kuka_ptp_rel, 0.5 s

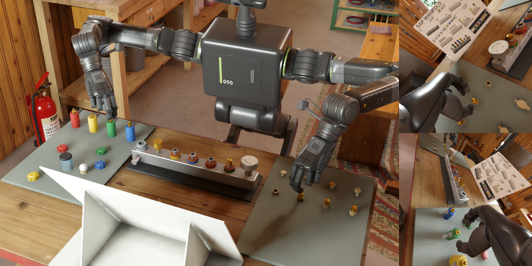R joints 137 82 -111 111 114 -68 -21, 435 -327 99, 0 1 -100, 65 76 1, 43, tips 15 18 124, 24 75 125, 6 75 125, -10 40 66, -22 39 59. L joints 137 71 -121 109 93 -55 15, 513 318 70, 0 0 -100, -92 38 0, 30, tips 15 -25 124, 24 -70 126, 6 -69 125, -10 -40 66, -21 -39 59. Torso joints 180. Base. Camera 1540 442 896, -77 -32 -56, -38 92 0

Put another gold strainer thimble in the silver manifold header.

L: PTP_REL {A1 -1.15, A2 0.33, A3 -0.29, A4 0.46, A5 -1.15, A6 1.16, A7 0.40}
L: GRIP(29.7)
